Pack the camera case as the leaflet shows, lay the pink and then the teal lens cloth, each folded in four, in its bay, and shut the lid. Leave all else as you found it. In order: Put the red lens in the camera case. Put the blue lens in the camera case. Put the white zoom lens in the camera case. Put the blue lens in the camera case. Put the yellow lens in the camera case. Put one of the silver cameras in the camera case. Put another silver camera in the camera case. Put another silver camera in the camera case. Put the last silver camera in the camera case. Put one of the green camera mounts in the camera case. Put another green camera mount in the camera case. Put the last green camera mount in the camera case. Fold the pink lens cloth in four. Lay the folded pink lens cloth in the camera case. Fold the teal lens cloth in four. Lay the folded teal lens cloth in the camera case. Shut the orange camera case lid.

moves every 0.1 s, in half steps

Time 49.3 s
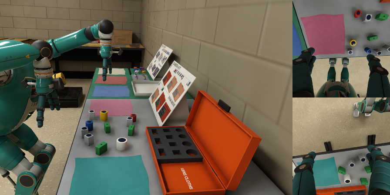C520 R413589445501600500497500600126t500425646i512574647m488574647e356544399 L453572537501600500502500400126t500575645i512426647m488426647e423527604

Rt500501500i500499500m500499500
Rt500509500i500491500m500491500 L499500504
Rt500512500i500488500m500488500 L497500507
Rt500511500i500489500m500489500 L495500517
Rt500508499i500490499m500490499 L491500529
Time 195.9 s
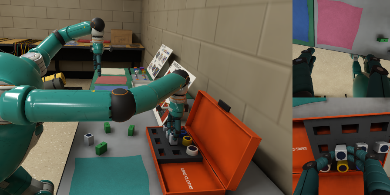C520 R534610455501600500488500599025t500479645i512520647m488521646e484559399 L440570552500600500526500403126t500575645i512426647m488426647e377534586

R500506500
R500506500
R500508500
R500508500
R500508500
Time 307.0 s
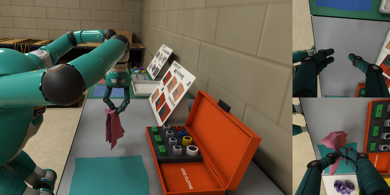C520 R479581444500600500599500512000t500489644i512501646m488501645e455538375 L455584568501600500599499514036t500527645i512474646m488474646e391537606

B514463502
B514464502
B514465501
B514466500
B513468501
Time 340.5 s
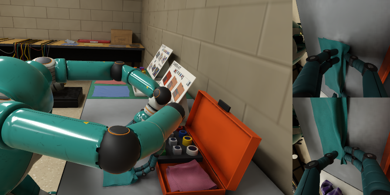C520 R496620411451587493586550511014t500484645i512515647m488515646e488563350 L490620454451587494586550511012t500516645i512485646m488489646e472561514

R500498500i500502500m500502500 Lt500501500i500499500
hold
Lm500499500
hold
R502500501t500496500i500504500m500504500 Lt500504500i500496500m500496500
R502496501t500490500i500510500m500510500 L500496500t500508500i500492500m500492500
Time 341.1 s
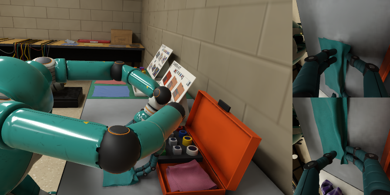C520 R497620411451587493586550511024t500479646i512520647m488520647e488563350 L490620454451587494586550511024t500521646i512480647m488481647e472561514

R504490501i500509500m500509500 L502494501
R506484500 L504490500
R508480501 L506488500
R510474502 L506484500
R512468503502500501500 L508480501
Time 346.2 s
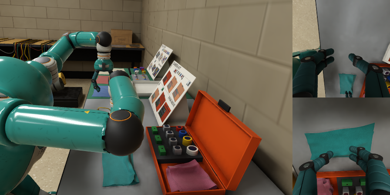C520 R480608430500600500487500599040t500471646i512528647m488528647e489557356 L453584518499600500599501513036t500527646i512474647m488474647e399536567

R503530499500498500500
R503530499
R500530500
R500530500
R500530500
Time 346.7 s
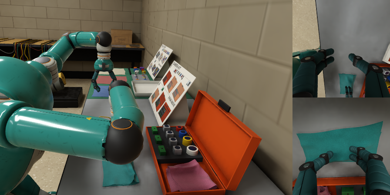C520 R481617430500600500487500599040t500471646i512528647m488528647e489562356 L453584518499600500599501513036t500527646i512474647m488474647e399536567

R500530500
R498522499
R500512500
hold
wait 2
R500502500
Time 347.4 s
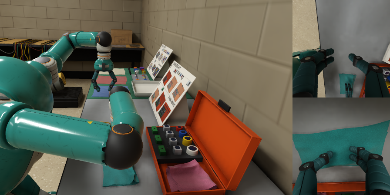C520 R481621430500600500487500599040t500471646i512528647m488528647e489565356 L453584518499600500599501513036t500527646i512474647m488474647e399536567

R500504500
R500506500
R500508500
R500508500
R500506500
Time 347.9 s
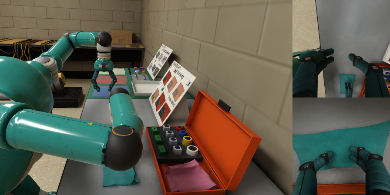C520 R481623430500600500487500599040t500471646i512528647m488528647e489566356 L453584518499600500599501513036t500527646i512474647m488474647e399536567

R500506500
R500506500
R500508500
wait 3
Ri500501500
Rt500501499m500501500
hold
Rm500502501
hold
hold
Rt500504501i500496501m500496501
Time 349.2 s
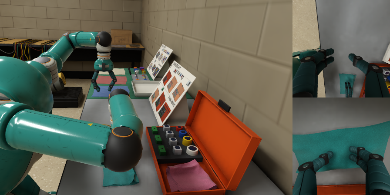C520 R481624430500600501487499599039t500471645i512527646m488527646e489566356 L453584518499600500599501513036t500527646i512474647m488474647e399536567

hold
Ri500496500m500496500
Rt500505500i500495500m500495500
Rt500505500i500495500m500495500
Rt500505500i500495500
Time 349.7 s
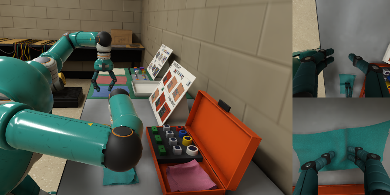C520 R481623430500600500487500599028t500476646i512522647m488522646e489566356 L453584518499600500599501513036t500527646i512474647m488474647e399536567

R499506497t500505500i500495500m500495500
Rt500505500i500495500m500495500
Rt500505500i500495500
R500506500t500505500i500495500m500496500
R500506500500500500500t500505500i500495500m500496500
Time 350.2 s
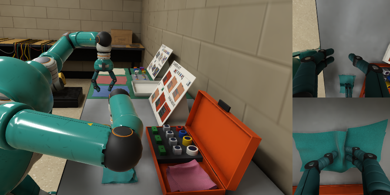C520 R481623430500600500487500599015t500483645i512515646m488516646e489566356 L453584518499600500599501513036t500527646i512474647m488474647e399536567

Rt500505500i500495500m500496500
Rt500505500i500495500m500496500
Rt500505500i500495500m500496500
Rt500499500i500495500m500495500
Ri500494500m500495500
Rt500500499i500493499m500494499
Ri500493499m500494499
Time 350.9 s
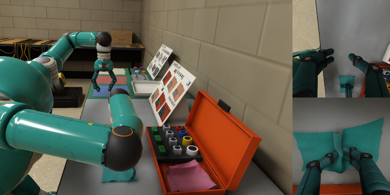C520 R481623431500600501487499599009t500484646i512509647m488511647e489566356 L453584518499600500599501513036t500527646i512474647m488474647e399536567

Ri500498499m500494499
Rt500501500m500494500
Rm500496499
Rt500509497i500492497m500493497
Rt500517492i500486494m500488494
Rt500523488i500481491m500483491
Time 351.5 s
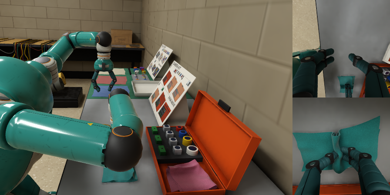C520 R481623430500600501487500599001t500487644i512505646m488506646e489566356 L453584518499600500599501513036t500527646i512474647m488474647e399536567

Rt500522489i500484492
Rm500486493
Rt500517492
hold
R499506497
R499508497
hold
hold
hold
R500506500
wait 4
R499508497
hold
hold
R500506500
hold
hold
R500500500
R501498498
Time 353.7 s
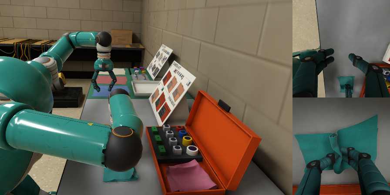C520 R481623430500600500487500599000t500489644i512504645m488505645e489566356 L453584518499600500599501513036t500527646i512474647m488474647e399536567

R499492497
R498484499
R500476500
R502474501
R500474500
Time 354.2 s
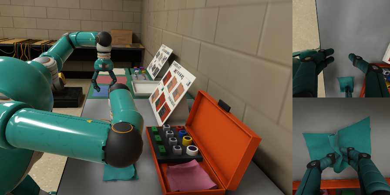C520 R481618430500600500487500599000t500489644i512504645m488505645e489564356 L453584518499600500599501513036t500527646i512474647m488474647e399536567

R500474500
R500474500
R500476500
R500478500
R500478500
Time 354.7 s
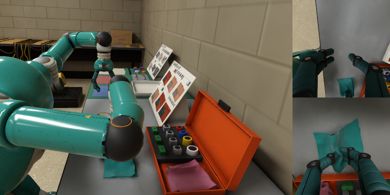C520 R481611430500600500487500599000t500489644i512504645m488505645e489560356 L453584518499600500599501513036t500527646i512474647m488474647e399536567

R500484500
R500492500
R500496500
hold
hold
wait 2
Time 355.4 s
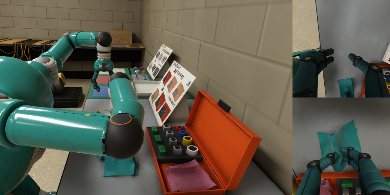C520 R481609430500600500487500599000t500489644i512504645m488505645e489559356 L453584518499600500599501513036t500527646i512474647m488474647e399536567

R500496500
R500490500
R502486501
R502484501
R501478498
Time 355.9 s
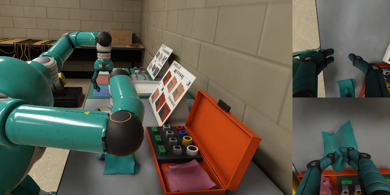C520 R481606430500600500487500599000t500489644i512504645m488505645e489557356 L453584518499600500599501513036t500527646i512474647m488474647e399536567

R501472498
R500468500
R500462500
R501458498
R501458496497502501500
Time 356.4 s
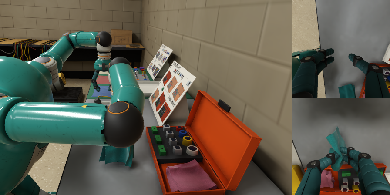C520 R481596430500600500487500599000t500489644i512504645m488505645e489552356 L453584518499600500599501513036t500527646i512474647m488474647e399536567

R503460497498506499500
R504466495500510500500
R506476490500516500500
R510486487500522500500e494484487
R510492487500524500500e494486487
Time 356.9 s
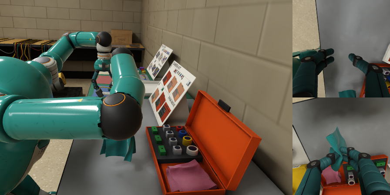C520 R483589427500600500502500600000t500489644i512504645m488505645e488547355 L453584518499600500599501513036t500527646i512474647m488474647e399536567

R510496487500524500500
R510498485500524500500
R510498485500526500500
R510496487500526500500
R510496485498524499500
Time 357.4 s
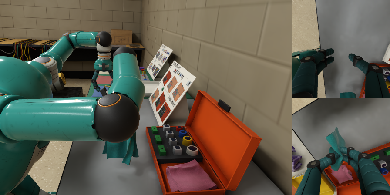C520 R485588423500600500526500597000t500489644i512503645m488505645e487546351 L453584518499600500599501513036t500527646i512474647m488474647e399536567

R510496485498524499500
R510496485500524500500
R510496485500524500500
R510496487500526500500
R510496487500526500500
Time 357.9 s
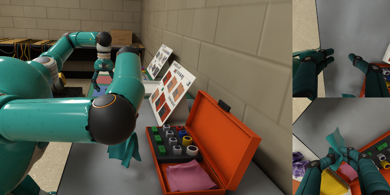C520 R488587419500600500548500588000t500490644i512503645m488504645e485545347 L453584518499600500599501513036t500527646i512474647m488474647e399536567

R510496485500524500500
R510498485500524500500i500487494m500488494
R510498485500524500500t500516492
R510496485500524500500
R510496487498524499500
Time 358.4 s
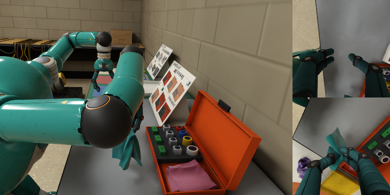C520 R491586415500600500565500576000t500490644i512503645m488504645e483544343 L453584518499600500599501513036t500527646i512474647m488474647e399536567

R510496487498524499500m500488494
R510496485500526500500e492490488
R510496485500526500500e492490488
R510496487500524500500e493494486
R510496485500524500500
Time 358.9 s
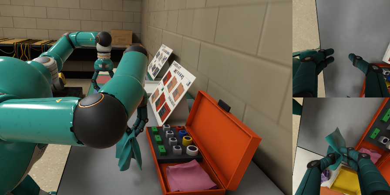C520 R494585411500600500582500558000t500490644i512503645m488504645e482542339 L453584518499600500599501513036t500527646i512474647m488474647e399536567

R510496485500524500500
R510498485500524500500
R510498487500524500500
R510496487500524500500
R510496487498522499500
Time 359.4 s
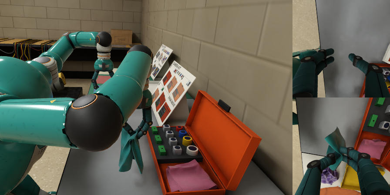C520 R497584407500600500594500535000t500490644i512503645m488504645e480542336 L453584518499600500599501513036t500527646i512474647m488474647e399536567

R509496489498520499500
R508498490500518500500
R506498490500516500500
R506498491500514500500
R505498493501512498500
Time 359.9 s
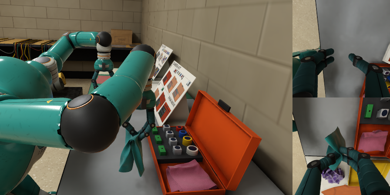C520 R499583404500600500598500520000t500490644i512503645m488503645e479541334 L453584518499600500599501513036t500527646i512474647m488474647e399536567

R504498495500510500500
R504498495500508500500
R503498497500506500500
R501500496500504500500
R501500498500504500500
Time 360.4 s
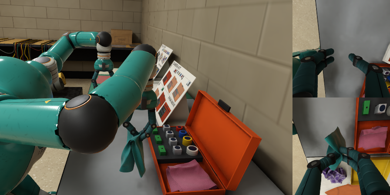C520 R499583403500600500599500514000t500490644i512503645m488503645e478541333 L453584518499600500599501513036t500527646i512474647m488474647e399536567

hold
hold
hold
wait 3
R503502499
R504504500
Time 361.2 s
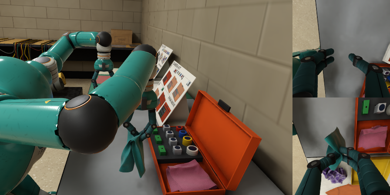C520 R500583403500600500599500513000t500490644i512503645m488503645e478541333 L453584518499600500599501513036t500527646i512474647m488474647e399536567

R506506500
R508508501
R512510503
R514512502
R518516503
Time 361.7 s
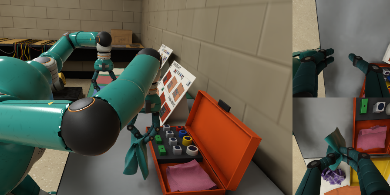C520 R503586403500600500599500513000t500490644i512503645m488503645e479542334 L453584518499600500599501513036t500527646i512474647m488474647e399536567

R522518504
R525522503
R526524504
R529522503
R531520504501500498500
